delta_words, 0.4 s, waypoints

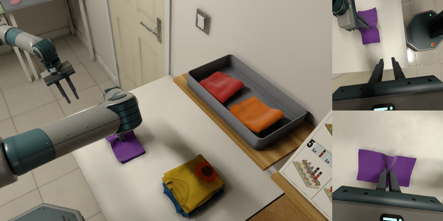R -208 1075 851, 0 100 0, -52 0 85, 9. L -427 933 959, 23 97 -9, -83 15 -54, 30. Base. Camera 1115, 0 73 69, 100 0 0

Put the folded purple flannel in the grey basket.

R right 2 up 146 near 3 tipaway 0 close 5 L right 0 B500500500
